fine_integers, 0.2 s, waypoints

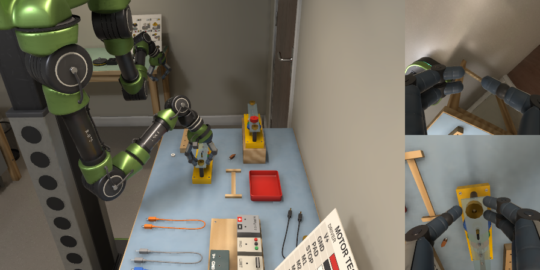R 376 66 98, 0 0 -100, -100 3 0, 30, tips 0 -24 145, 12 23 146, -12 23 147. L 100 759 142, 0 0 -100, 85 53 0, 22, tips 0 20 130, 12 -19 130, -12 -19 131. Base. Camera 499 -1005 851, -9 85 -51, 100 7 -5
37604,6576,9794,21816,-22577,-41,2978,0,-2367,14545,1152,2320,14649,-1151,2323,14680,10006,75900,14165,15245,27447,-44,2192,0,2020,12957,1151,-1861,13024,-1152,-1905,13059,0,0,0

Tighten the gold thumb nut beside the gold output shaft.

37606,6622,9818,23783,-20481,-30,3041,0,-2364,14549,1151,2273,14666,-1151,2274,14673,9991,75903,14170,15244,27446,-41,2225,0,2025,12951,1152,-1871,13016,-1151,-1914,13051,-8,1,4
